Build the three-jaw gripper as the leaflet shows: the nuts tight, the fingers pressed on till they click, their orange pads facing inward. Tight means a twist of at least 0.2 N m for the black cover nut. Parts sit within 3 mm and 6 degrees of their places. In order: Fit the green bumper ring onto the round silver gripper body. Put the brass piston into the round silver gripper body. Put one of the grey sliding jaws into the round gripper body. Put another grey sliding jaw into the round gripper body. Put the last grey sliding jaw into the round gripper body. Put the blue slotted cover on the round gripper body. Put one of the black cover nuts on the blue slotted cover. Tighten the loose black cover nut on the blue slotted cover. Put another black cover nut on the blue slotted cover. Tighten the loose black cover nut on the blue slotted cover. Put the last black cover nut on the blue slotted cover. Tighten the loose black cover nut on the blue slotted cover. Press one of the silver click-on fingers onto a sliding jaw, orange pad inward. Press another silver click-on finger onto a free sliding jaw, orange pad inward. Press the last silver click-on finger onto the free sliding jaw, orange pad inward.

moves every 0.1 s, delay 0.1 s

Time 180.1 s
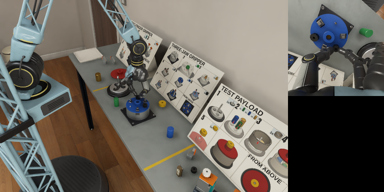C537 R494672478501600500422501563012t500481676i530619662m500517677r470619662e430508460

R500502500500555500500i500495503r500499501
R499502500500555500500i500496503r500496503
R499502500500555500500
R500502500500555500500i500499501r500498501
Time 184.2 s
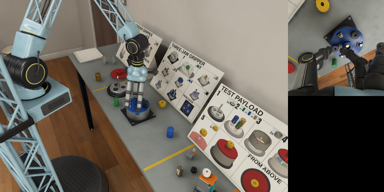C537 R494671477500600500491500400022t500476676i530622659m500522678r470622659e419521511

R501499500500448500500i500502499m500501500
R500500501500448500500
R500500501500447500500
R500500500500447500500
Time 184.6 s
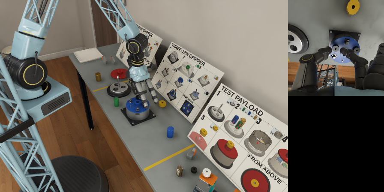C537 R494671478500600500562500421024t500475676i530625657m500523678r470624657e421515500

R500500500500447500500
R500499500501447500500
R500499500501447500500
R500499501500448500500e504495481
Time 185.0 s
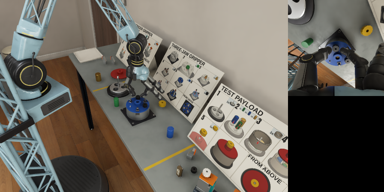C537 R494671478500600500599500487025t500475676i530625657m500523678r470624657e423511488

R500500501500448500500
R500500501500447500500
R500500499500447500500
R500500500500448500500
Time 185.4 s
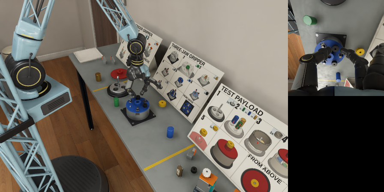C537 R494671478500600500581500559025t500475676i530625657m500523678r470624657e425509480

R500500501500449500500
R500499500500449500500
R499499500500449500500e503499484
R499500500500450500500
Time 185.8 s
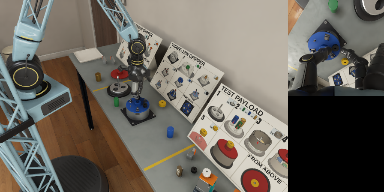C537 R494671478500600500519500598025t500475676i530625657m500523678r470624657e427508471

R500500500500450500500
R500500499500450500500
R500500499500449500500
R500500500500450500500t500502500m500499500
